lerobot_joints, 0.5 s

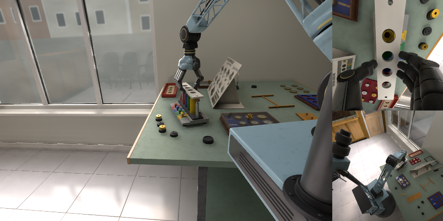R joints -6 38 14 90 -9 52 -71, 761 205 163, 0 3 -100, -7 100 3, 52, tips 0 -39 176, 30 36 178, 0 36 178, -30 37 178. Torso joints 529. Base. Camera -233 431 441, 92 -9 -38, -11 -99 -5
{"j1.pos": -5.9, "j2.pos": 38.2, "j3.pos": 14.2, "j4.pos": 90.4, "j5.pos": -9.1, "j6.pos": 52.2, "j7.pos": -71.4, "grip.pos": 34, "thumb_x.pos": 0.0, "thumb_y.pos": -38.9, "thumb_z.pos": 175.6, "index_x.pos": 30.3, "index_y.pos": 36.2, "index_z.pos": 178.2, "middle_x.pos": 0.0, "middle_y.pos": 36.4, "middle_z.pos": 178.2, "ring_x.pos": -30.3, "ring_y.pos": 36.8, "ring_z.pos": 178.3, "t1.pos": 529.1, "forward.pos": 0.0, "left.pos": 0.0, "turn_left.pos": 0.0}

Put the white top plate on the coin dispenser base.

{"j1.pos": -5.9, "j2.pos": 38.7, "j3.pos": 14.1, "j4.pos": 90.8, "j5.pos": -9.2, "j6.pos": 51.3, "j7.pos": -71.4, "grip.pos": 24, "thumb_x.pos": 0.0, "thumb_y.pos": -14.1, "thumb_z.pos": 168.8, "index_x.pos": 30.3, "index_y.pos": 22.3, "index_z.pos": 175.3, "middle_x.pos": 0.0, "middle_y.pos": 21.7, "middle_z.pos": 175.2, "ring_x.pos": -30.3, "ring_y.pos": 23.0, "ring_z.pos": 175.3, "t1.pos": 529.2, "forward.pos": 0.0, "left.pos": 0.0, "turn_left.pos": 0.0}
